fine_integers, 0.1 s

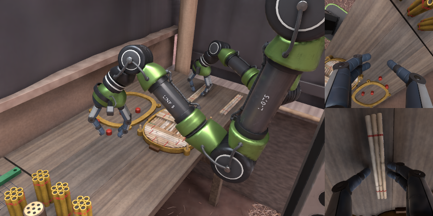R 427 -419 21, 0 0 -100, -99 12 0, 36, tips 0 -27 145, 12 26 146, -12 26 147. L 492 223 168, 0 0 -100, 87 50 0, 36, tips 0 27 145, 12 -26 147, -12 -26 146. Base. Camera 91 787 675, 34 -78 -53, -90 -43 5
42744,-41872,2138,-20849,23500,14,3599,0,-2728,14533,1152,2590,14643,-1152,2572,14673,49249,22302,16791,15696,27196,-5,3596,0,2710,14518,1151,-2583,14675,-1151,-2607,14647,0,0,0

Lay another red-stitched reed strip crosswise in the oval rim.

42742,-41781,1675,-20851,23496,8,3633,0,-2707,14530,1152,2602,14639,-1151,2637,14692,49258,22305,16790,15698,27198,4,3630,0,2647,14532,1152,-2553,14670,-1152,-2684,14653,2,17,0
